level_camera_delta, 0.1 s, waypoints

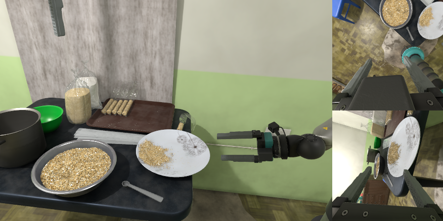R 198 394 520, -91 29 29, 32 95 6, 80. L -188 41 290, 0 100 0, 77 0 64, 80. Camera 510, 2 47 88, 100 -5 0

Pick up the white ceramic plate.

R514504501493508500500 L500500500
